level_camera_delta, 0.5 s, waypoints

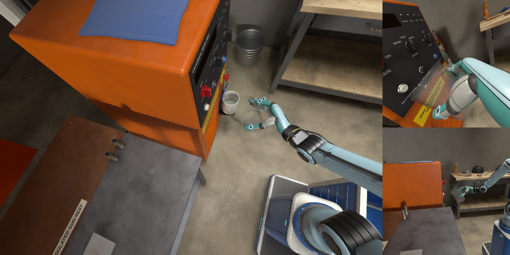R 159 708 338, -82 51 28, 28 -8 96, 103, tips 17 -3 148, 25 120 150, 5 116 149, -15 115 145, -33 114 127. Camera 1581, -12 92 38, 99 13 0

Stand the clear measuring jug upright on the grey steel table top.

R354405360509492543485t501532501i500492502m501484500r500495501l500500500
